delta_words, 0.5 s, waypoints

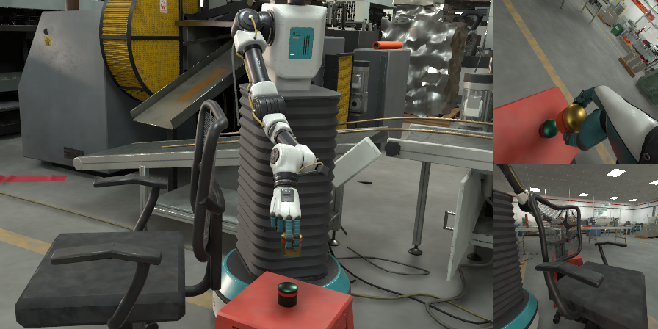R 128 524 1201, 0 100 1, -1 1 -100, 46, tips 15 14 124, 24 76 126, 6 75 125, -10 42 56, -22 42 51. Camera 1165, 1 26 97, 100 -3 0

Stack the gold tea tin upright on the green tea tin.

R down 53 tipaway 0 close 15t501518497i499491499m500492498r499500501l501500500
